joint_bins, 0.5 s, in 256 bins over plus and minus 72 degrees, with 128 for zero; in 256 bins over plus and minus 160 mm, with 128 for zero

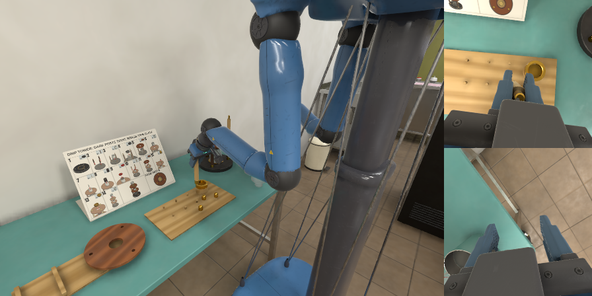R joints 26 -1 105 2 -89 -8, 446 -386 167, 25 -8 -97, -30 -95 0, 65. L joints 2 -18 122 0 -73 1, 439 228 201, 53 2 -85, 5 -100 0, 19. Torso joints 759. Base. Camera -312 683 662, 71 -57 -41, -62 -78 1

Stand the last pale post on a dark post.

128 128 128 128 128 128 176 110 155 122 121 106 138 0 128 128 128 128
